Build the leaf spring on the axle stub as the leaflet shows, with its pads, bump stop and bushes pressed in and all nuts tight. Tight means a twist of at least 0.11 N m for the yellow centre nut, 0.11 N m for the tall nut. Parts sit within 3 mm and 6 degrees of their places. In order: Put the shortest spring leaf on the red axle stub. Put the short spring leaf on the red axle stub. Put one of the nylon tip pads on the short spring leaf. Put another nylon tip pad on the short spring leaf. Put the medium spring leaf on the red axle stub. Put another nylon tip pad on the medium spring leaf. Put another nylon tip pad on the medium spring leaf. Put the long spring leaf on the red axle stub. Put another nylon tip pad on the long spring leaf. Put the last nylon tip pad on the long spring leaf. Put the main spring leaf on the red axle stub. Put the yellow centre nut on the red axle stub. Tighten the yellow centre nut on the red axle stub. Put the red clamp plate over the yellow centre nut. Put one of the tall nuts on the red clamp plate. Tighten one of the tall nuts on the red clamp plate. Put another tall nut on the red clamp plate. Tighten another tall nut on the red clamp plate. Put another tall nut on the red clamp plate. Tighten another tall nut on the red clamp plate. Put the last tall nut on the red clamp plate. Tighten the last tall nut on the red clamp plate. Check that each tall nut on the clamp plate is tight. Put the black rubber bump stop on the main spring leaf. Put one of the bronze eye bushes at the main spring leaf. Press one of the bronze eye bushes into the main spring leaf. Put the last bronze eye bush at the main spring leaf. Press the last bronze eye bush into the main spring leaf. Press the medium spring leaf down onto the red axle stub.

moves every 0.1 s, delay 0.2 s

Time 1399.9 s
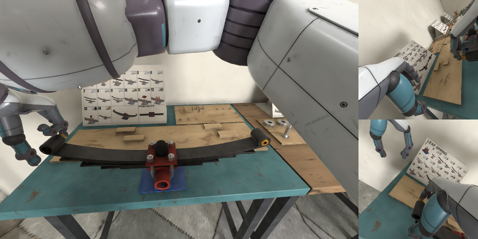C531 R411558319500600500496500600053t521508653i521608655m509554593e525492317 L364550351519597518431526432057t521481653i530403655m506404655e325530217 E496531

R500499498
hold
hold
hold
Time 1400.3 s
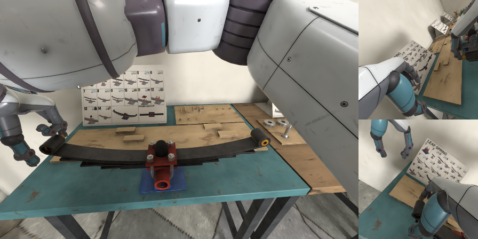C531 R411558318500600500496500600053t521508653i521608655m509554593e524491317 L364550351519597518431526432057t521481653i530403655m506404655e325530217 E496531

R500500499
hold
R500500498
hold
hold
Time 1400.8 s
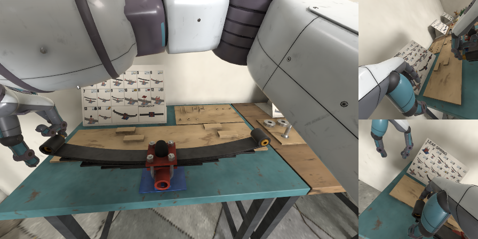C531 R411558318500600500496500600053t521508653i521608655m509554593e524491317 L364550351519597518431526432057t521481653i530403655m506404655e325530217 E496531

hold
R500499499
hold
R500500498
R501501498
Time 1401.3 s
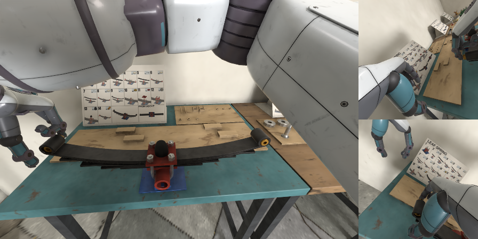C531 R411558317500600500496500600053t521508653i521608655m509554593e524491317 L364550351519597518431526432057t521481653i530403655m506404655e325530217 E496531

hold
R500500499
hold
hold
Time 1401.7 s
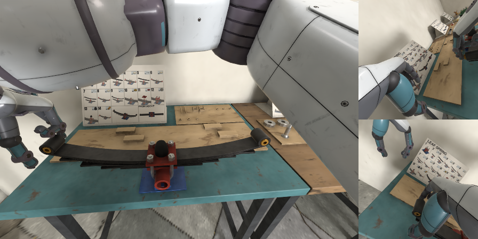C531 R411558317500600500496500600053t521508653i521608655m509554593e524491317 L364550351519597518431526432057t521481653i530403655m506404655e325530217 E496531

hold
hold
R500500499
R500501498
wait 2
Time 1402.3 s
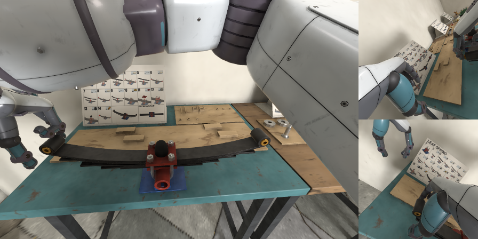C531 R411558316500600500496500600053t521508653i521608655m509554593e524491317 L364550351519597518431526432057t521481653i530403655m506404655e325530217 E496531

R501500500
hold
hold
hold
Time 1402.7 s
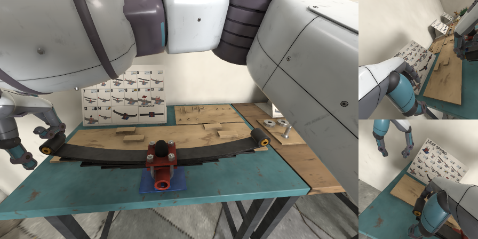C531 R411558316500600500496500600053t521508653i521608655m509554593e524491317 L364550351519597518431526432057t521481653i530403655m506404655e325530217 E496531

hold
hold
R500499499
hold
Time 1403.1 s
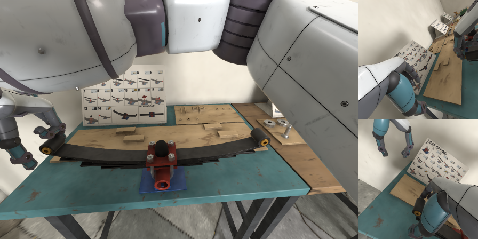C531 R411558316500600500496500600053t521508653i521608655m509554593e524491317 L364550351519597518431526432057t521481653i530403655m506404655e325530217 E496531

hold
hold
hold
R500500499
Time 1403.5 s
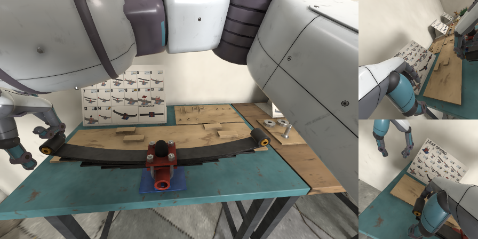C531 R411558316500600500496500600053t521508653i521608655m509554593e524491317 L364550351519597518431526432057t521481653i530403655m506404655e325530217 E496531

hold
R499500499
hold
hold
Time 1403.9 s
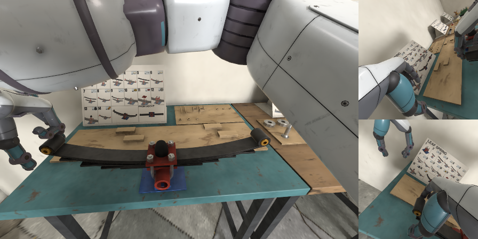C531 R411558316500600500496500600053t521508653i521608655m509554593e524491317 L364550351519597518431526432057t521481653i530403655m506404655e325530217 E496531

hold
R500500501t500503500
R500501503t500507500
R500501505t500510500
R500501506t500502500i500495500m500500499
R500500506t500510500i501485500m500500497
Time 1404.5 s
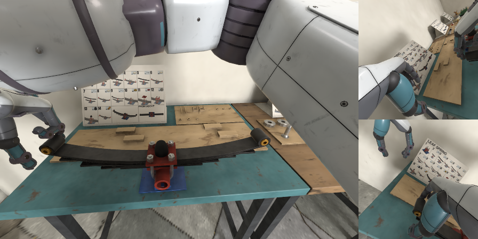C531 R411558316500600500496500600050t522510653i521608655m509554593e524491317 L364550351519597518431526432057t521481653i530403655m506404655e325530217 E496531

R500500505t499500500i500498500m499500500
R500500504t500503500i500499500m500500501
R499500503i499499500
R499500503t501507499i501489499m500500499
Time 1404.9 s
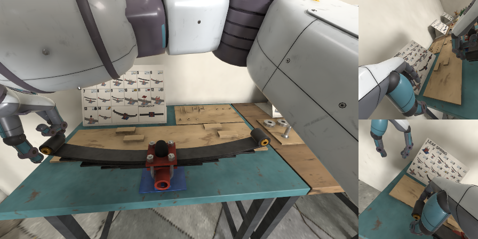C531 R411558318500600500496500600036t521519653i522598655m508554591e525492318 L364550351519597518431526432057t521481653i530403655m506404655e325530217 E496531

Rt501518498i502479498m500500496
Rt500499500i500501500m500500501
Ri499506501m500500502
R500500500t500492500i499508500
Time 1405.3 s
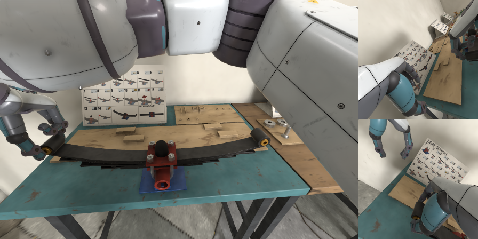C531 R411558320500600500496500600026t522525653i522590654m508554590e525492318 L364550351519597518431526432057t521481653i530403655m506404655e325530217 E496531

Rt500496500i500503500
Rt500503500i500498500
Rt500507500i500495500
R501500501
